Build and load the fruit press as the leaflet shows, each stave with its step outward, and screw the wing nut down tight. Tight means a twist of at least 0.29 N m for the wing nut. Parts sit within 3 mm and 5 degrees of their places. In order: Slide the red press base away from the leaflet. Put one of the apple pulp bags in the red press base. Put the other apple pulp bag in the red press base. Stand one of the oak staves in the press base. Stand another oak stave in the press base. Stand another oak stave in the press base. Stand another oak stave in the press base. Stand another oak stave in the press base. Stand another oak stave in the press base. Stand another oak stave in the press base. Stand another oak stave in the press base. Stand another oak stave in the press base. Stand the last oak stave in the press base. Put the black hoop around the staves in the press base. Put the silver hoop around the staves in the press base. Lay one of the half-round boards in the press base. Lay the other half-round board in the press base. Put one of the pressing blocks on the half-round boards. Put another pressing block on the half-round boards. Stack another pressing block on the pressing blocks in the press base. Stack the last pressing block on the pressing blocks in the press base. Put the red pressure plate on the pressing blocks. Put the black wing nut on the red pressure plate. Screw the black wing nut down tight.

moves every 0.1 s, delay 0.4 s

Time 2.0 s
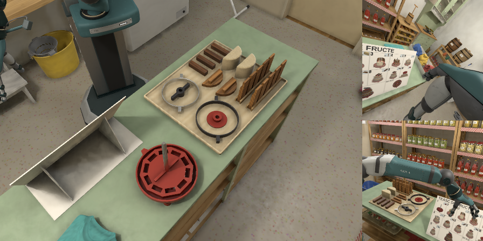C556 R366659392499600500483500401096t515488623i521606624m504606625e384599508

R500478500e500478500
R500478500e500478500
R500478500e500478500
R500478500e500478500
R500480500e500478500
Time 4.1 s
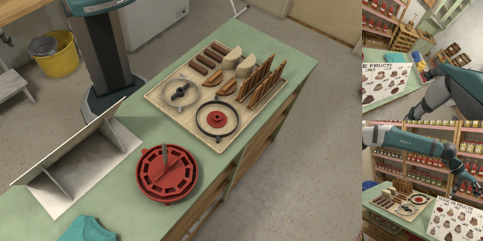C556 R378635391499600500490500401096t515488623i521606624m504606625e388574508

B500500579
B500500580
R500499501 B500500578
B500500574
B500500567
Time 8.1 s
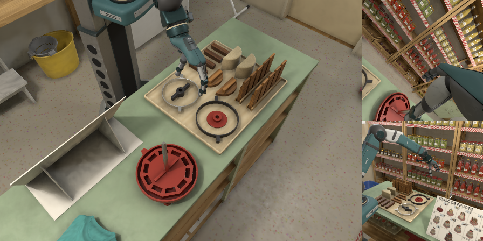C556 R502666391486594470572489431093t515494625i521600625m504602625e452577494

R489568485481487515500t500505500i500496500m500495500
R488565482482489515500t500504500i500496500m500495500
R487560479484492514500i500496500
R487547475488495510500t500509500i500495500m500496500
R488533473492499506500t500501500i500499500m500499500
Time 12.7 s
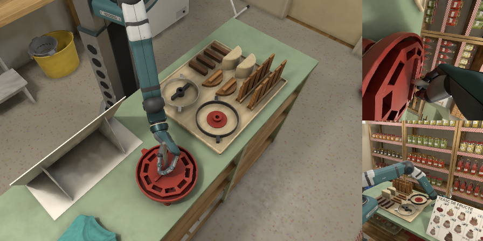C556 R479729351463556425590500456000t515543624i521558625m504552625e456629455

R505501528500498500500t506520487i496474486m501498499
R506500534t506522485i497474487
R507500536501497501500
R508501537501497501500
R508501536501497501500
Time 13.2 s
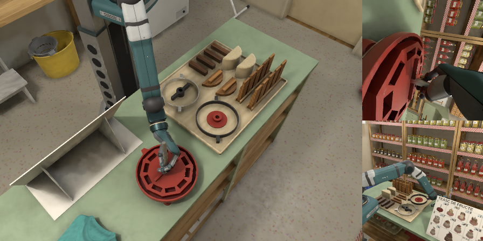C556 R479730353464555425590499456000t514556618i522556625m504542619e456627456

R507501536501497501500
R506501535
R506501530501498500500
R505501525501498500500
R504501518
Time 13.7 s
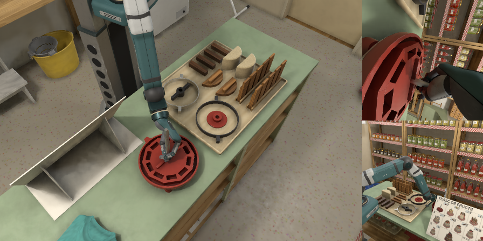C556 R481729366466556424591499459000t515555618i522556625m505540618e458620459

hold
hold
R503501506500499501500
Rt504518489i498480491
R505501505t501506497i499493498
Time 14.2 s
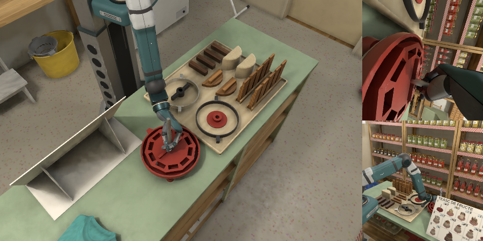C556 R482729374468556424592499460000t515555618i522556625m505540618e459617460

R507500504500498501500t500499500i501501500m500501500
R510497508t501498500i501502500m501504501
R512494515500497500500t500497500i501504499m501506501
R514489524500496500500t500478503i500515500m502522505
R515485533500496501500t499461502i500523500m502542506
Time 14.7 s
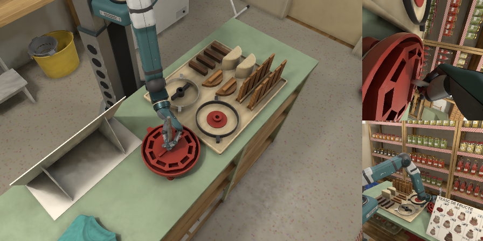C556 R483730375468556424592499461000t515553619i521558626m505540618e459617460

R514483537500495501500t498459500i500518500m499541504
R513484535500495501500t499475500i499509500m497529500
R515486536503493504500t500495501m497507501
R520487542505489510500t500505501m499497501
R526487548508484516500m500493501
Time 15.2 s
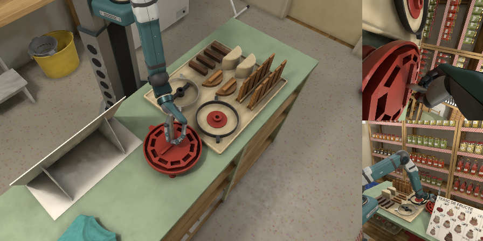C556 R489725385472556422594500466038t516522624i522577626m507571624e463610465

R529489550511481521500m500496501
R529491548512479523500
R529493545512477523500i500501499m500501500
R530494545511476523500i500501500m500501500
R530494545511475522500t500498500i500502500m500502500
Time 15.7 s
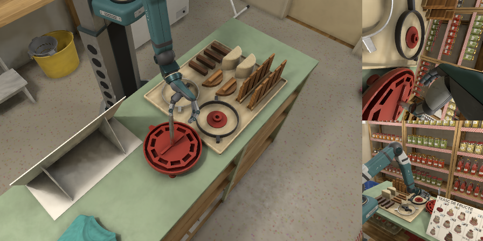C556 R499718406478558422597518486058t515510624i521582626m504583625e467596478

R528494544511474522500
R527493543511474522500t500497500i500502500m500502500
R527492543511474521500
R526492542511474520500t500498500i500503500m500502500
R525492541511473520500i500502500
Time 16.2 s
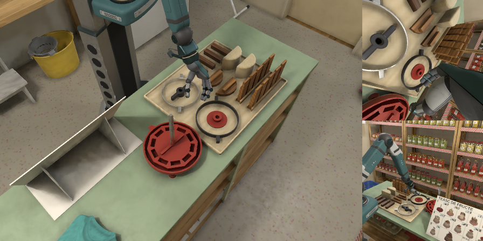C556 R513715429485565426579553530059t515510624i521583625m504584625e471587492

R524492541511472519500t500498500i500502500m500502500
R525492540511472519500
R526493538511472518500t500497500i500502500m500503500
R526494537512473518500m500502500
R526495538512473518500i500502500
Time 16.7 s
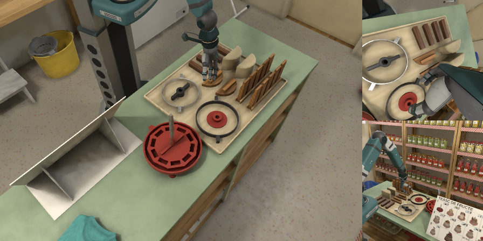C556 R526711450494575434533564569064t515507624i521586625m504586625e479587500

R526496537513473518500
R526497536513472518500
R526497536514473518500
R527498537514474517500
R527504537514475517500
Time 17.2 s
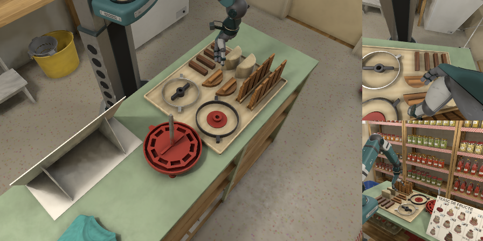C556 R539708471498585448475550583070t515505624i521589625m504589625e491595506

R525512535513478515500
R517523526510484511500
R508531515506491507500
R501530505
R500523500
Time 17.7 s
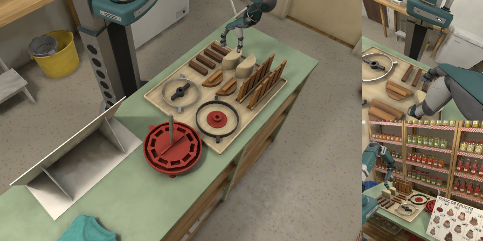C556 R552709491490594468428515568070t515504624i521589625m504589625e508615513

R500512499
hold
hold
hold
Ri500501500
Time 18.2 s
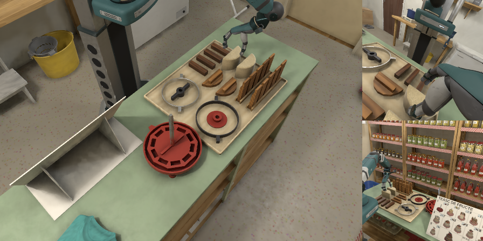C556 R555721496484595473420504560070t515504624i521589625m504589625e513628514

Rt501496501i499505501m500489498
Rt500490500i496511500m500466482
Rt500486499i495513498m501459463
Rt500488498i496510497m502470459
Rm502488472
Rm501497488
Rm500499494
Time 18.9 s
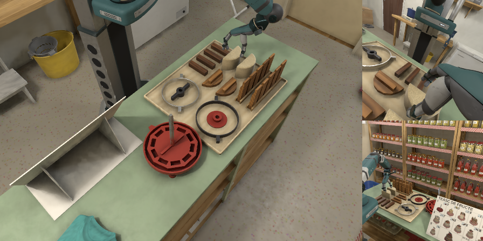C556 R555722496485595473420504560069t515497625i518598626m504563614e513628514

Rm500500496
Rm500500497
hold
hold
hold
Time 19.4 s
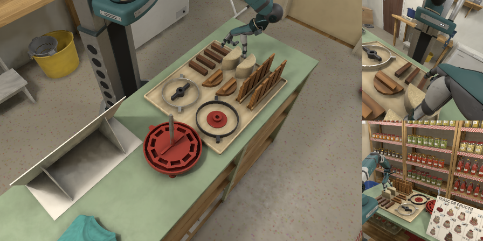C556 R555722496485595473420504560072t515488623i516606623m506543577e513628514

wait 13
Rt500515502i499483502
Rt500518502i499481502
Rt500513501i500488501
Rt500506501i500495501m500500499
Rt500502500i500499500
Rt500506500i500494500
Rt501513499i501487499m500500497
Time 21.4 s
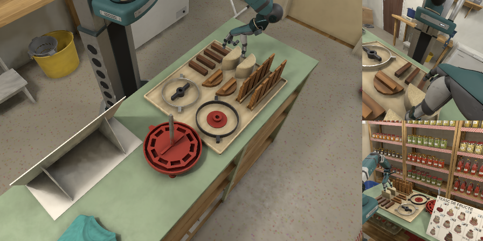C556 R555722496485595473420504560050t515502625i515589625m506543575e513628514

Rt500499500i500501500m500500501
R500502500t500496500m500500501
R500508500
R500514500
R499516500
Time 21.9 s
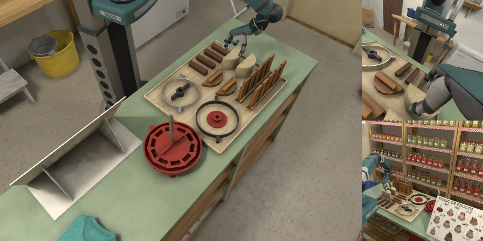C556 R555722496485595473420504560034t516513625i515580625m506543573e513628514

R499515500
R499513500
R500510500t500503500i500495500
R501505499
hold
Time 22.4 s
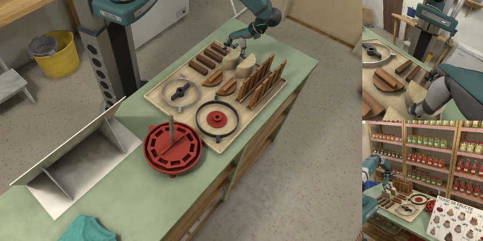C556 R555728496485595473420504560044t515507625i515587625m506543574e514632514

Rt500503500i500495500
Ri500495500
Rt500502500i500495500
R500498500t500503500i501500500
R500493500t500503500i500501500
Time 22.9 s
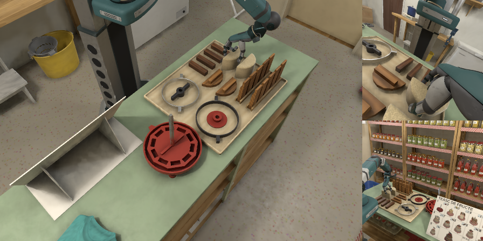C556 R555731496485595473420504560038t515510625i515581625m506543574e514635514

R500487500t500504500
R501480500t500504500
R501473500t500504500
R499468499499501499500t500504500
R493466494496506497500t500504500
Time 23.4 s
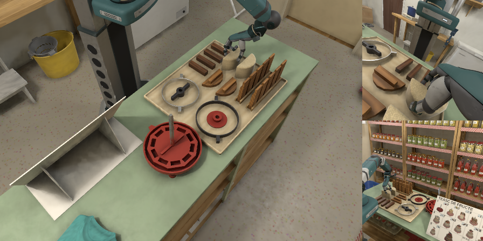C556 R555728496485595473420504560033t515514625i515580626m506543574e514632514

R482469484492513494500t500504500
R474475474489519492500t500505500
R471482469488523491500t500505500
R473487469487525491500t499505500
R476490470488525491500t499505500
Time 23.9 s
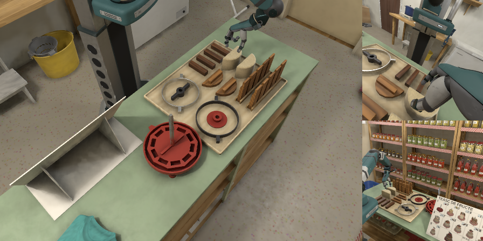C556 R553713493487594469426512566027t515520625i515580626m506543574e509617513

R478492470488525491500t500505500
R479494470489525491500t500505500
R479496471489526491500t500505500
R479496472490526491500t500504500
R478495472490526491500t500505500
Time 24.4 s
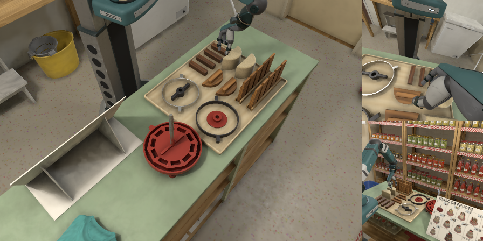C556 R539706477486588455464538585020t515527625i515580626m506543574e495598507

R477495471491526491500t500505500
R477496471491526491500t500505500
R478497470492526491500t500505500
R479496471492526491500t500505500
R481495472492526490500t500505500
